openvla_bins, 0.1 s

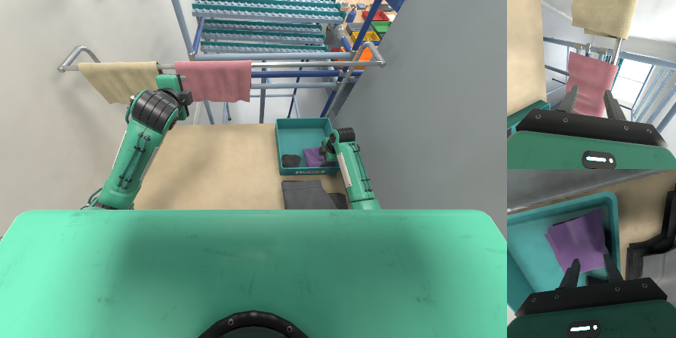R 350 -52 862, 0 36 93, 2 93 -36, 46. L -218 -253 537, -2 -62 79, 0 -79 -62, 50. Base. Head 0 62. Camera 831, 0 -47 -88

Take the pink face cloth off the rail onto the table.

125 124 125 133 128 128 106 128 128 128 128 128 128 116 128 128 128 128 128
